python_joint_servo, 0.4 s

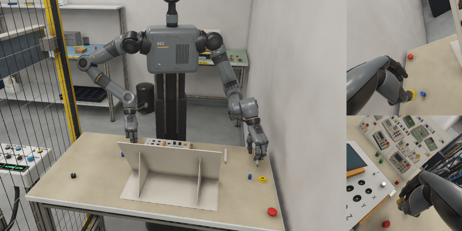R joints -17 69 -49 131 -17 -51 81, 341 -225 88, 0 0 -100, 100 2 0, 5, tips 17 33 123, 24 58 125, 6 51 123, -14 42 56. L joints 9 25 -11 97 8 -68 33, 594 326 140, 0 0 -100, -97 -26 0, 35, tips 17 -21 123, 26 -72 125, 6 -72 125, -13 -40 66. Torso joints 816. Camera 1590 -121 863, -89 7 -45, 8 100 0
right.servo_j([-0.290, 1.200, -0.860, 2.284, -0.289, -0.893, 1.416])
right.gripper.move(0.005)
right.move_thumb(0.017, 0.033, 0.123)
right.move_index(0.024, 0.058, 0.125)
right.move_middle(0.006, 0.051, 0.123)
right.move_ring(-0.014, 0.042, 0.056)
left.servo_j([0.152, 0.443, -0.195, 1.694, 0.134, -1.187, 0.577])
left.gripper.move(0.035)
left.move_thumb(0.017, -0.021, 0.123)
left.move_index(0.026, -0.072, 0.125)
left.move_middle(0.006, -0.072, 0.125)
left.move_ring(-0.013, -0.040, 0.066)
torso.move(0.816)

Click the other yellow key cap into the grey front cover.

right.servo_j([-0.260, 1.021, -1.012, 2.309, -0.407, -1.033, 1.326])
right.gripper.move(0.000)
right.move_thumb(0.019, 0.050, 0.117)
right.move_index(0.023, 0.045, 0.119)
right.move_middle(0.006, 0.047, 0.121)
right.move_ring(-0.013, 0.042, 0.056)
left.servo_j([0.154, 0.443, -0.195, 1.692, 0.135, -1.187, 0.576])
left.move_index(0.026, -0.072, 0.124)
